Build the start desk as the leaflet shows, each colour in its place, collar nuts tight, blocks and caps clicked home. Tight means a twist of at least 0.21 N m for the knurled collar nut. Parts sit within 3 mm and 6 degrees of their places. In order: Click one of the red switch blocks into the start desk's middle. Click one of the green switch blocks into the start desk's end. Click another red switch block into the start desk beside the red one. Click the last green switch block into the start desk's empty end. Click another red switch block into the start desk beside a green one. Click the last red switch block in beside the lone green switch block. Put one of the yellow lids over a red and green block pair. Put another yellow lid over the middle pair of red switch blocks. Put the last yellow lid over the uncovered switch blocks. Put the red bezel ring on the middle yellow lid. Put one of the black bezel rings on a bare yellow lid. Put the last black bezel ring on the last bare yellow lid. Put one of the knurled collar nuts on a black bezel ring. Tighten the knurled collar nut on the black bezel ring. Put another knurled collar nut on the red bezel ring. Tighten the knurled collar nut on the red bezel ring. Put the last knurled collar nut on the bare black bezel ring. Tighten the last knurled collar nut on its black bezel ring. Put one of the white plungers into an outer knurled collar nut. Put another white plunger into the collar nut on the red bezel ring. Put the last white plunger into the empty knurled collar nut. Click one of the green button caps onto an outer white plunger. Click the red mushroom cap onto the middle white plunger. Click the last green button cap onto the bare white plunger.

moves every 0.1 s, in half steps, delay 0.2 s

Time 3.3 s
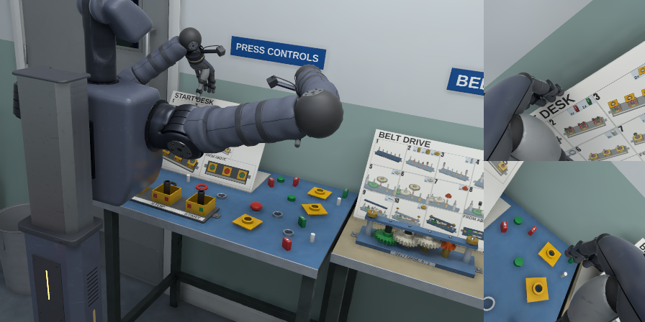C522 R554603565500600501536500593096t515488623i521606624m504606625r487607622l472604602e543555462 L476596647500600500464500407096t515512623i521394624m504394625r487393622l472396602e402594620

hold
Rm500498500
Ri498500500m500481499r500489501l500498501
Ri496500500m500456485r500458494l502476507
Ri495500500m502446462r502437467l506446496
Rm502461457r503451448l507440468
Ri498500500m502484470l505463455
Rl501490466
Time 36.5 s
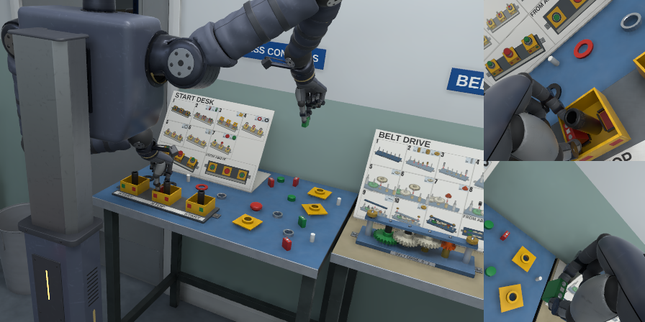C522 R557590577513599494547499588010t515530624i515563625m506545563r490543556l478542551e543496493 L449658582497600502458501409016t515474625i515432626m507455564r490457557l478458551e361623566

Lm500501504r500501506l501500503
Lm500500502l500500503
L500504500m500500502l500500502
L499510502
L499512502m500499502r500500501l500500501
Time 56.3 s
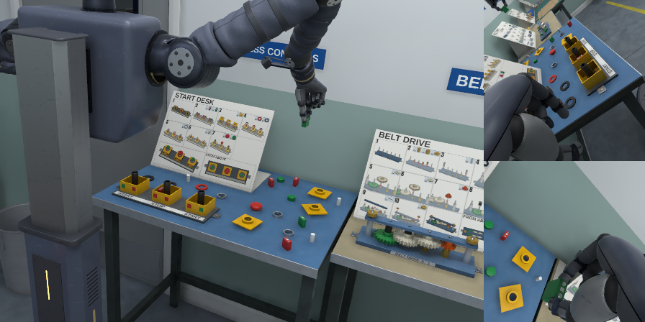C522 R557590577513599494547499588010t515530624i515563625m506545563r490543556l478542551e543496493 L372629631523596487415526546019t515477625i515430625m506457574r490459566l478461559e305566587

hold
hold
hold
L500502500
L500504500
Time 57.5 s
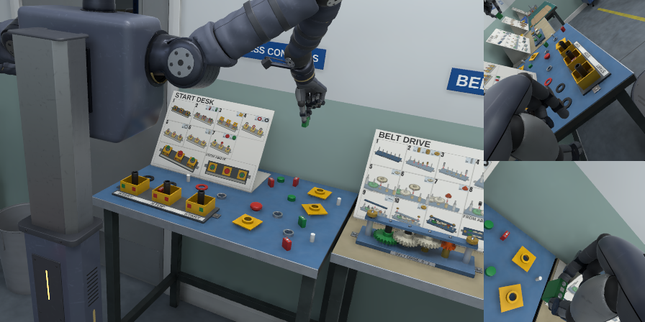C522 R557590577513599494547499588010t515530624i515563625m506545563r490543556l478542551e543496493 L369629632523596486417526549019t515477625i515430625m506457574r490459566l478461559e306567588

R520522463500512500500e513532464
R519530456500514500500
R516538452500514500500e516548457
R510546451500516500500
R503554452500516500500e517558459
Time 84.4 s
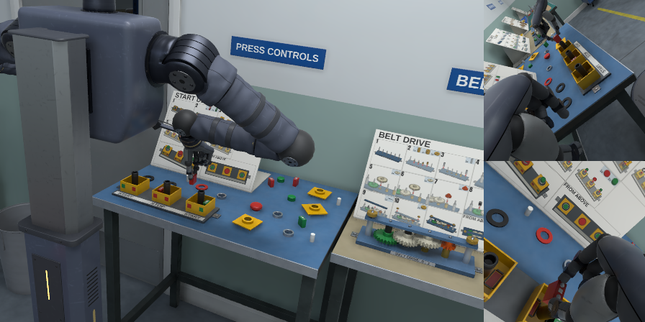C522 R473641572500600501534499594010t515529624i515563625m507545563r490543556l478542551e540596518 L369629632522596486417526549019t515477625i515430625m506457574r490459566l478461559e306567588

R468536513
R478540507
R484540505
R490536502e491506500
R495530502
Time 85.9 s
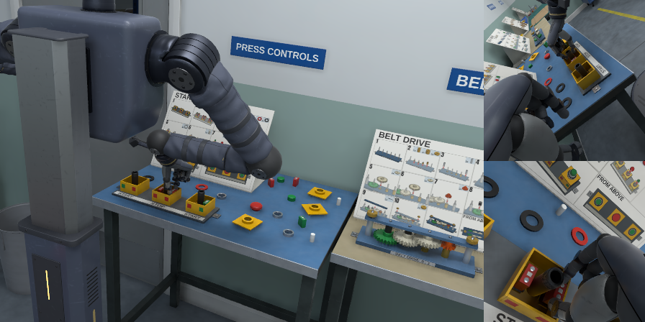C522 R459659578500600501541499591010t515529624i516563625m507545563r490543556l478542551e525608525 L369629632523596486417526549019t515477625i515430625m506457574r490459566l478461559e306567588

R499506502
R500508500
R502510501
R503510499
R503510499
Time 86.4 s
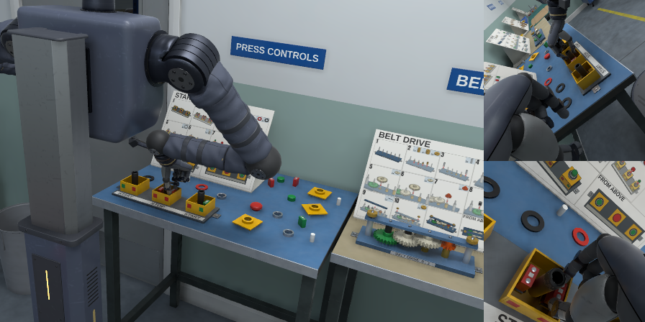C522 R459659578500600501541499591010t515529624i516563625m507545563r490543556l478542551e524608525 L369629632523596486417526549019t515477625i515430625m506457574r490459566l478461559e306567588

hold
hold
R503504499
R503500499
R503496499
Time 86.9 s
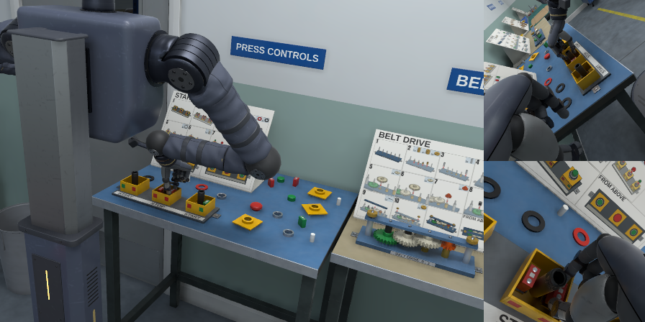C522 R458659578500600501541499591010t515529624i516563625m507545563r490543556l478542551e524608525 L369629632523596486417526549019t515477625i515430625m506457574r490459566l478461559e306567588

R503492499
hold
hold
hold
R498500499500502500500
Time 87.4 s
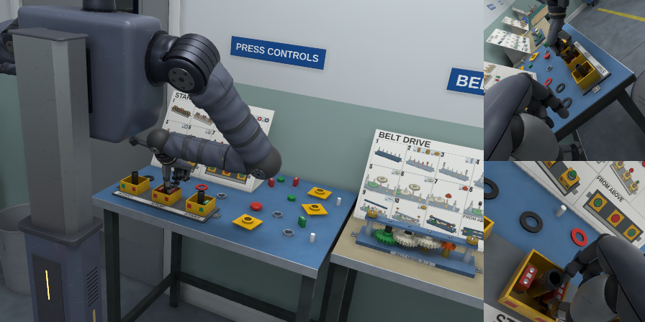C522 R459658578500600501541499591010t515529624i516563625m507545563r490543556l478542551e524608525 L369629632523596486417526549019t515477625i515430625m506457574r490459566l478461559e306567588

R496502498502502501500
hold
R500504500
R499506502
R500506500
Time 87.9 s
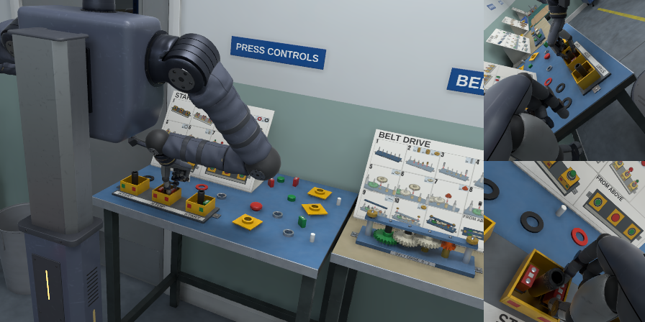C522 R458658578499600502542499591010t515529624i516563625m507545563r490543556l478542551e524609525 L369629632523596486417526549019t515477625i515430625m506457574r490459566l478461559e306567588

R500506500e502498505
hold
R500502500
hold
hold
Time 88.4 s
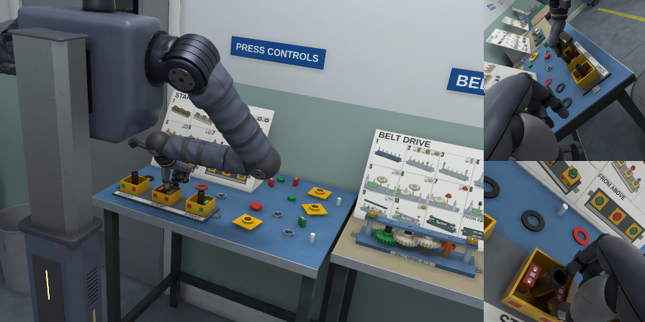C522 R458660578500600502542498591010t515529624i516563625m507545563r490543556l478542551e524608526 L369629632523596486417526549019t515477625i515430625m506457574r490459566l478461559e306567588

R500504500t503530488i505470487
R500508500t503533486i506468485
R500510500t504534485i506467484
R500512500
R500514500
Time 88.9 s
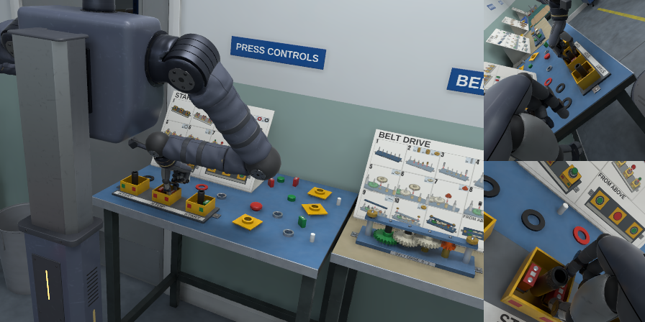C522 R458660578500600502542498591010t515529624i516563625m507545563r490543556l478542551e524608525 L369629632523596486417526549019t515477625i515430625m506457574r490459566l478461559e306567588

R500516500
hold
R500516500
R500516500498500499500
hold
Rt504530488i506469486
R500512500t503523493i504476491m499500499r500501499
R500508500t502517496i503482494
R500506500t502513497i503486496
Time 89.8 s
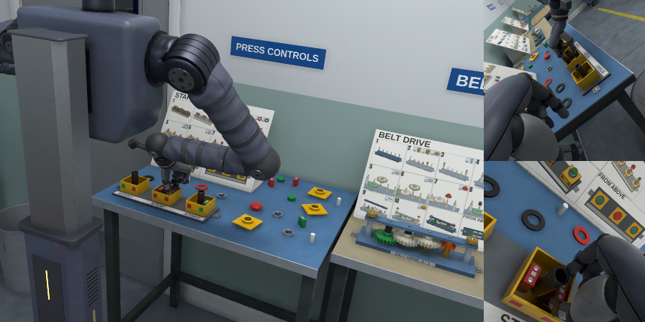C522 R458660578500600502542498591010t514529623i515563625m507545563r490543556l478542551e524609525 L369629632523596486417526549019t515477625i515430625m506457574r490459566l478461559e306567588

R498504499t502510498i502489497
R498502499t501509498i501491498
R498504499t501507499i501492498
Rt501506499i501493498m500500501r500500501
Rt501505499i501494498m500500502r500499501l500500501
Rr500499502
Rt501504499i501494499m500500502l500499501
R500502500i501495499m500500502r500500502l501499502
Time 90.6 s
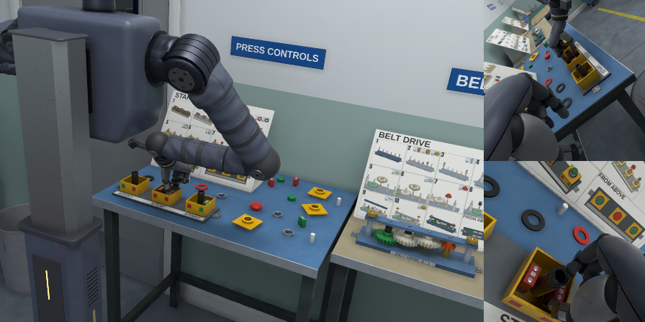C522 R458660578500600502542498591012t514528624i515564625m506545563r490543556l478542551e524609525 L369629632523596486417526549019t515477625i515430625m506457574r490459566l478461559e306567588

R500498500m500500503
R500496500r500499502
R500494500l500500501
R500492500
hold
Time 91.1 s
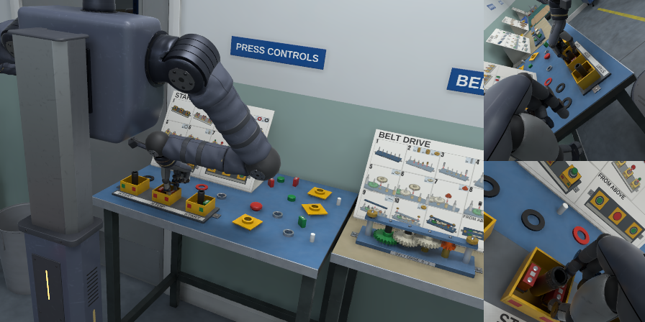C522 R458660578500600502542499591012t515527624i516565625m506544567r490542559l479541554e524609525 L369629632523596486417526549019t515477625i515430625m506457574r490459566l478461559e306567588

Rm500499501
Rt500503500
Ri500495499m500500501
R500498500i500496499
R501490498t500501500i500499500
R503482499t500499499i500501500
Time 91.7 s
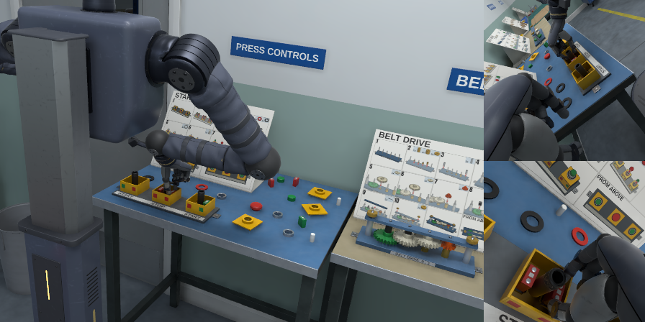C522 R458659578500600502542499591012t515527624i515564625m506544568r490541560l478541554e524609525 L369629632523596486417526549019t515477625i515430625m506457574r490459566l478461559e306567588

R504472500t500496499i500506500r500500501
R512464499t500488500i500513500m500500502r500500502l500500502e513486509
R528458499t500490501m500499504
R544458498500498500500r500500502
R564464495500496500500t500498500m500500504r500500502l500500502
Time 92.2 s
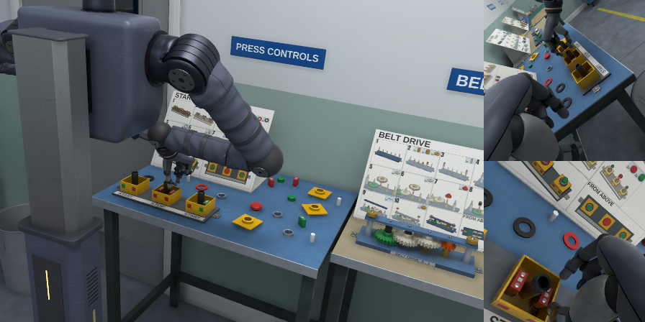C522 R461652578500600502542498591023t515521624i516573625m506544569r490541561l478541555e526607526 L369629632523596486417526549019t515477625i515430625m506457574r490459566l478461559e306567588

R582472491500490500500
R592484485500484500500i499500500r500499503l501499503e583418438
R594494480500478500500
R596498476500474500500
R598500477500474500500
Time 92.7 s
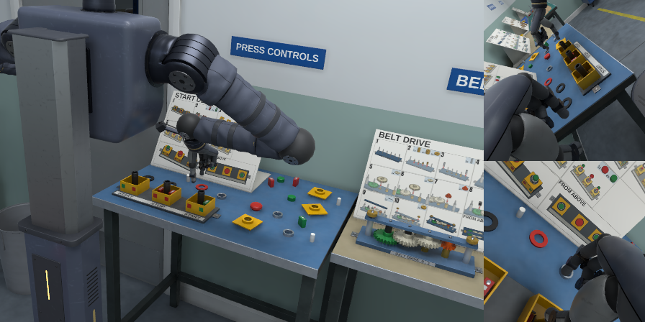C522 R481644576500600502533498594028t515517624i515577625m506543574r490541565l479540559e543592516 L369629632523596486417526549019t515477625i515430625m506457574r490459566l478461559e306567588

R598498477500472500500
R598498477500472500500
R596500476499472502500
R596504476497472501500
R596504476500472500500
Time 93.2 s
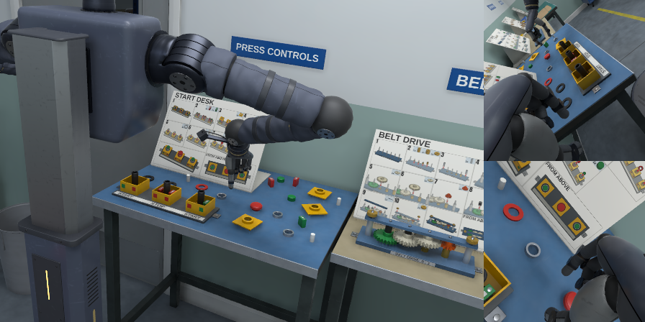C522 R508644569500600501508499600028t515517624i515577625m506543574r490540566l479539560e556565492 L369629632523596486417526549019t515477625i515430625m506457574r490459566l478461559e306567588

R595502475500474500500
R578502480500478500500
R561504487502484501500
R551506489500486500500
R551508489500486500500
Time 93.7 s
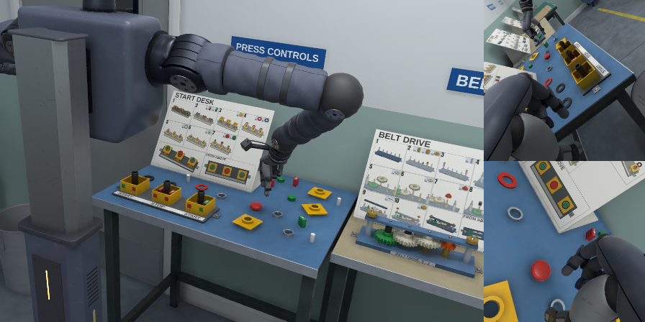C522 R532645563500600500484500599028t515517624i515577625m506543574r490540566l479539560e555550479 L370629632523596486417526549019t515477625i515430625m506457574r490459566l478461559e306567588

R553516485500486500500
R554520483500488500500
R555524482500488500500
R560528480500488500500
R564532482500488500500
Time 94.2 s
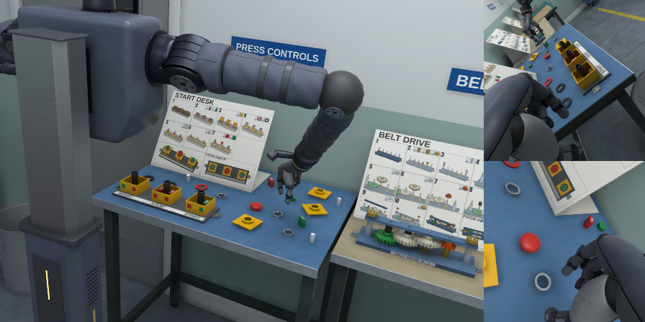C522 R547649560500600500473499596028t515517624i515577625m506543574r490540566l479539560e555548478 L369629632523596486417526549019t515477625i515430625m506457574r490459566l478461559e306567588

R555530486500488500500
R541520490500492500500
R521510495501496498500
hold
hold
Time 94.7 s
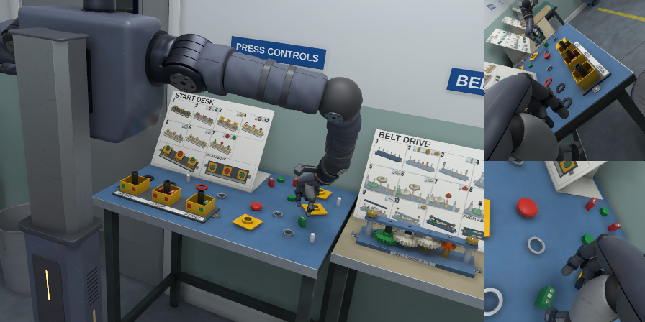C522 R562656556500600500464499593028t515517624i515577625m506543574r490540566l479539560e556552481 L370629632523596486417526549019t515477625i515430625m506457574r490459566l478461559e306567588

hold
R500508500
R501518498499500502500t501508499i501492499l500500499
R501526498t500503500i500497500l500499500
R500526500t501509499i501491499m500500499r500500499l500500499
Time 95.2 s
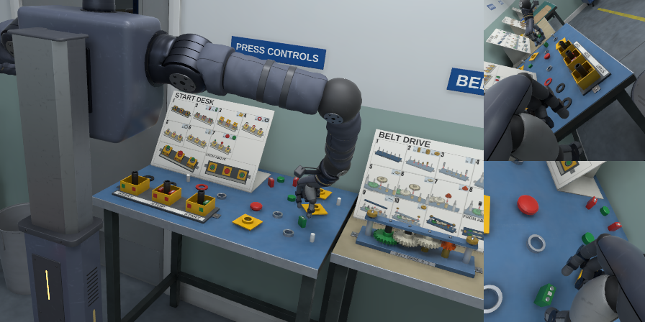C522 R562657556500600501464499593028t515517624i515576625m506543574r490540566l479539559e556553481 L369629632523596486417526549019t515477625i515430625m506457574r490459566l478461559e306567588

R500522500t500499500i500501500m500500501r500500501l500500501
R502516501m500500501r500500501
R502508501t499496501
R500502500
hold
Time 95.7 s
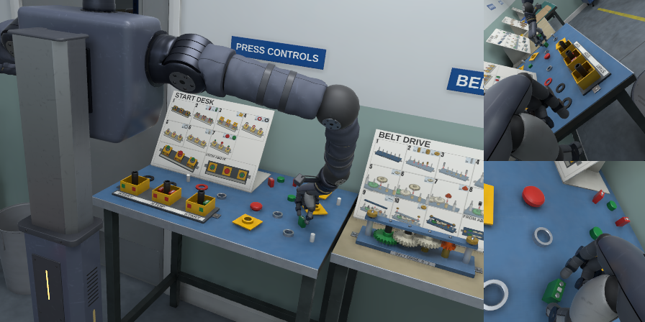C522 R562663556499600500464499593022t515521624i515572625m506543574r490540566l479539560e556557484 L369629632523596486417526549019t515477625i515430625m506457574r490459566l478461559e306567588

hold
Rt500506500i500497501
hold
Rt500506500i500496500
Rt500505500i500494500
Rt500505500i500494500
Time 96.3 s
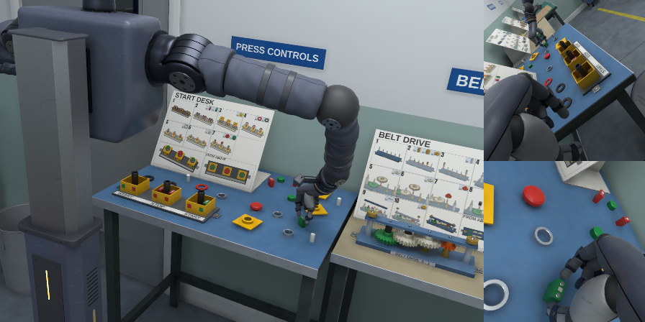C522 R562663556499600500464500593018t515524625i515571626m506543574r490540566l479539560e556557484 L369629632523596486417526549019t515477625i515430625m506457574r490459566l478461559e306567588

Rt500505500i500494500
Rt500504499i500494499
Rt501515495i502484495m500500497r500500497l500500498
Rt503525491i504475490
Rt503528489i505473488m500500497r500500497l501500497
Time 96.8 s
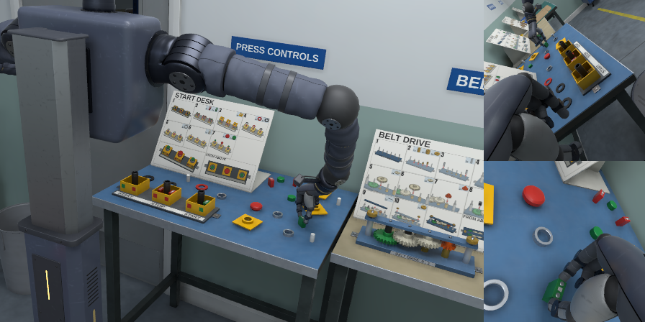C522 R562663556499600500464500593011t515528625i515566626m506543574r490540566l479539560e556557484 L369629632523596486417526549019t515477625i515430625m506457574r490459566l478461559e306567588

Rt503529489i505472489m500500497r500500497
R500500500m500500497l501500497
Rm500500497r500500497
Rm500500497r500500497l500500498
Rm500500497l500500498
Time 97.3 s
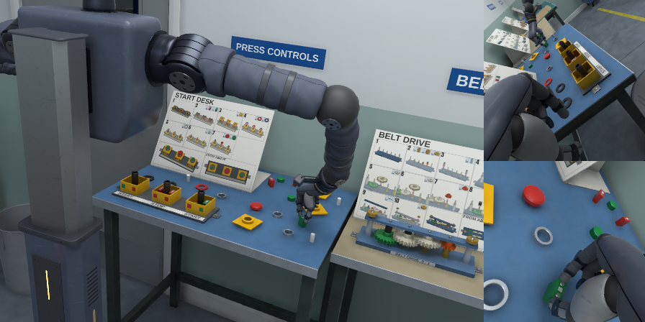C522 R562663556499600500464500593009t515530624i515564625m506544570r491540562l480539556e556557484 L369629632523596486417526549019t515477625i515430625m506457574r490459566l478461559e306567588

R500498500m500500497r499501497l500500498
R500486500
R499470502m500501497l500501498
R495460502500496500500
R485456503500490500500r500501499l500501499
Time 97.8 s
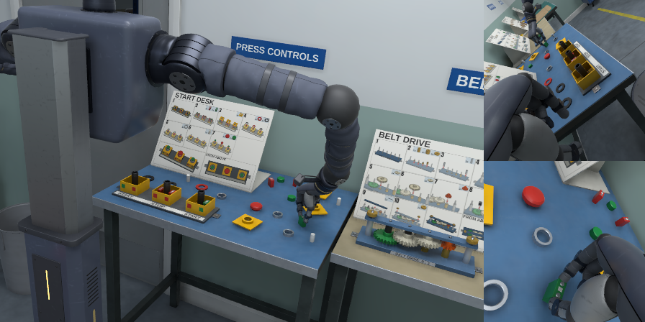C522 R562662556499600500464500593009t515530624i515564625m507544565r490541558l479539553e556556483 L370629632523596486417526549019t515477625i515430625m506457574r490459566l478461559e306567588

R471460512500482500500
R457470518500474500500
R444478520500468500500r500502499l500501499
R436484523500466500500
R436486523500464500500e505506521
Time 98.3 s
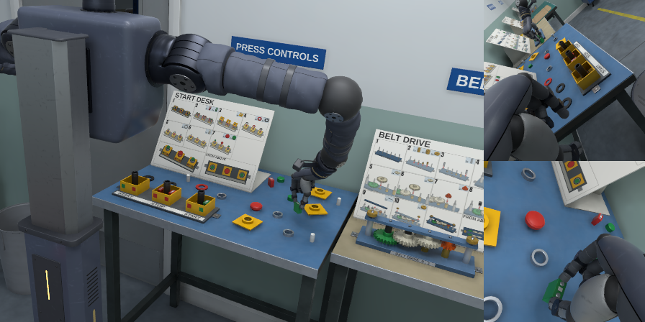C522 R556652558500600500452500588010t515530624i515564625m507545563r490542557l478541551e556552481 L369629632523596486417526549019t515477625i515430625m506457574r490459566l478461559e306567588

R437486521499464502500
R437486521499466502500
R438488519500466500500
R438486519500464500500
R435484520499464502500
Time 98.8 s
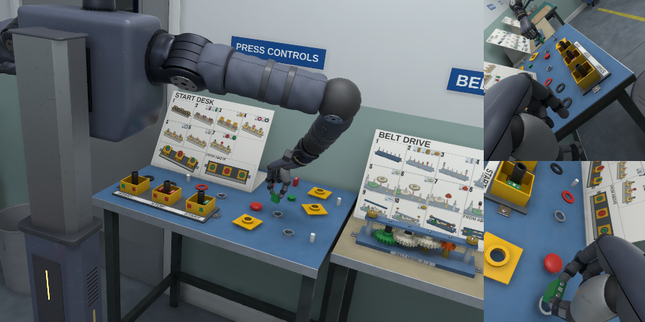C522 R538648564500600500426500567010t515530624i515564625m507545563r490543556l478542551e557554486 L369629632523596486417526549019t515477625i515430625m506457574r490459566l478461559e306567588

R436482523500464500500e504512539
R436482523500466500500
R436484523500466500500
R437486521499464502500
R435490520499464502500
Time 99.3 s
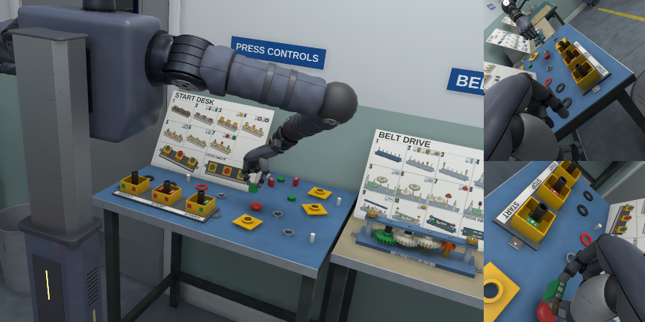C522 R521643570500600500408500538010t515530624i515564626m507545563r490543556l478542551e558558496 L369629632523596486417526549019t515477625i515430625m506457574r490459566l478461559e306567588

R432492518502466501500
R430496517500466500500e494516562
R432498518500464500500
R431498520500464500500
R427498518500464500500
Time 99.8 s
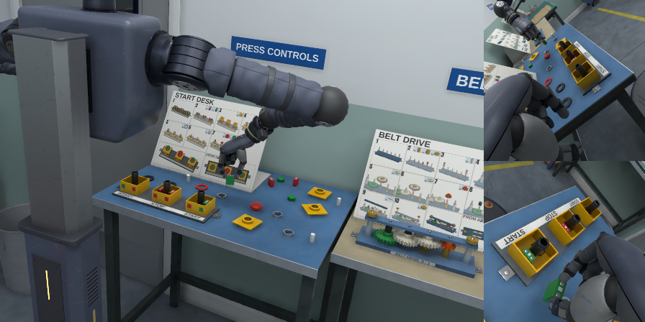C522 R502641575500600500400500506010t515530624i515564626m507545563r490543556l478542551e557564511 L370629632523596486417526549019t515477625i515430625m506457574r490459566l478461559e306568588

R427498518500464500500
R427498518500466500500
R428498516500466500500e464514576
R428498516500464500500
R428500516500464500500
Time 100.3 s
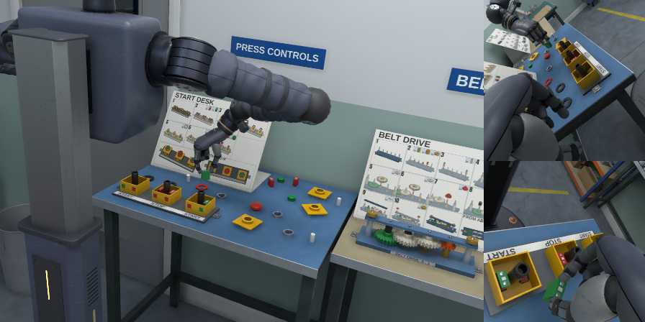C522 R483640580500600500404500471010t515530624i515564626m507545563r490543556l478542551e550570531 L369629632523596486417526549019t515477625i515430625m506457574r490459566l478461559e306568588

R427500518499466502500
R428500521499466502500e443510574
R428498521502466501500
R424496519503466499500
R420496519500466500500
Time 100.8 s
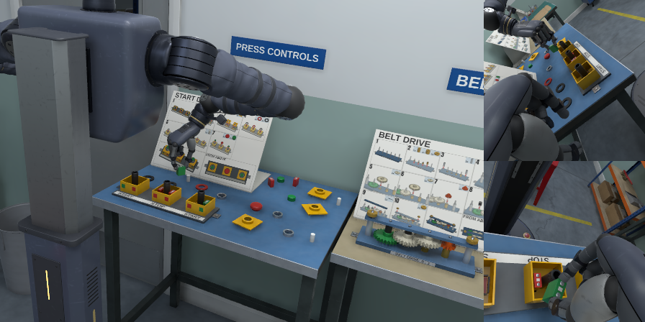C522 R462640585499600499419499441010t515530624i515564626m507545563r490543556l478542551e536574552 L370629632523596486417526549019t515477625i515430625m506457574r490459566l478461559e306567588

R418498522498468499500
R413502527498470499500e404502562
R411502527497472501500
R413502528499472502500
R424510523499476502500e400520526
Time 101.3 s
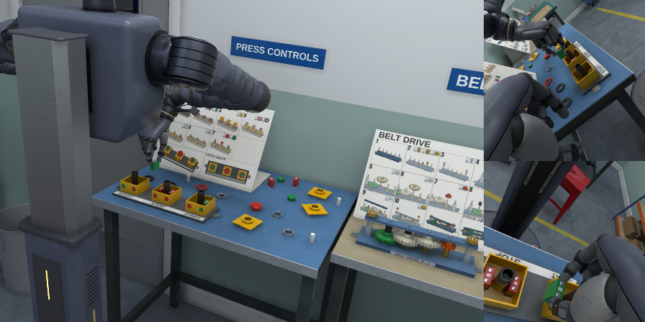C522 R440640591500600498442499419010t515530624i515564626m507545563r490543556l478542551e513576570 L369629632523596486417526549019t515477625i515430625m506457574r490459566l478461559e306567588

R440520516500482500500
R462532507500490500500
R485540503500494500500e466530491
R498538499
R502530496e491524486
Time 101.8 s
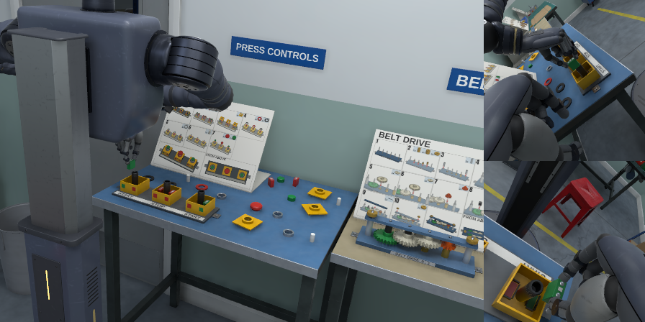C522 R422644597500600497458497409010t515530624i515564626m507545563r490543556l478542551e489580577 L369629632523596486417526549019t515477625i515430625m506457574r490459566l478461559e306567588

R501516498
hold
hold
hold
R503506499502502501500
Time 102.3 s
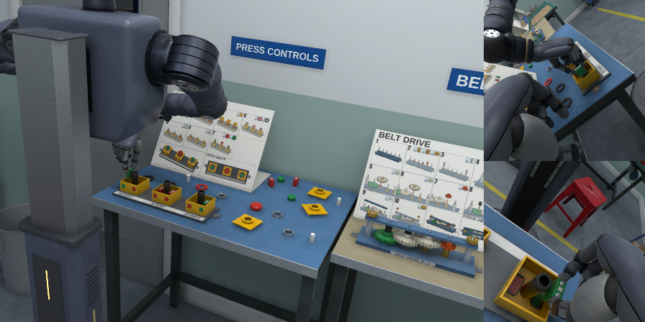C522 R421651596500600497459497409010t515530624i515564626m507545563r490543556l478542551e486585574 L369629632523596486417526549019t515477625i515430625m506457574r490459566l478461559e306567588

R501514498504504502500
R502518496
R502518496502502501500
R501520498502502501500
R500520500
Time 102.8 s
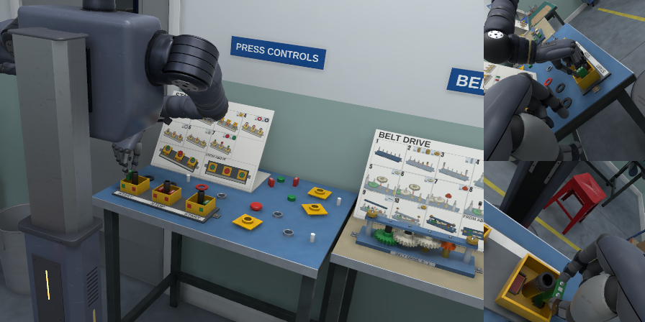C522 R421654596499600498458498409010t515530624i515564626m507545563r490543556l478542551e487587573 L369629632523596486417526549019t515477625i515430625m506457574r490459566l478461559e306567588

R500518500
R500512500
R500506500
hold
hold
